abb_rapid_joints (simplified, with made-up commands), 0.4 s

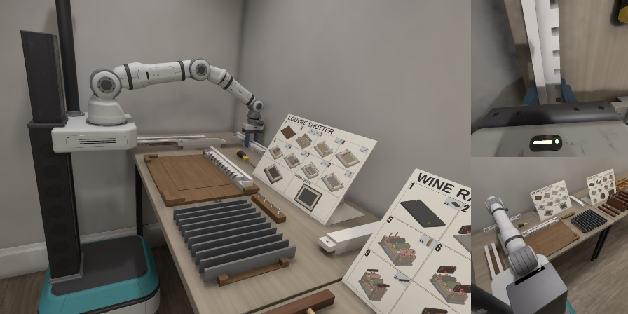R joints -2 72 49 0 59 90, 787 25 20, 0 0 -100, -100 -3 0, 40. Torso joints 569. Base. Camera 45 -1272 445, 43 85 -32, 90 -42 9
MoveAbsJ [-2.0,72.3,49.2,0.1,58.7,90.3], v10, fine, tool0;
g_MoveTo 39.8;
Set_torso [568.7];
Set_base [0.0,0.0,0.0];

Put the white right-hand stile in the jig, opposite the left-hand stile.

MoveAbsJ [-1.9,65.2,54.8,0.1,60.1,89.7], v150, fine, tool0;
g_MoveTo 0.0;
Set_base [0.1,0.0,0.0];
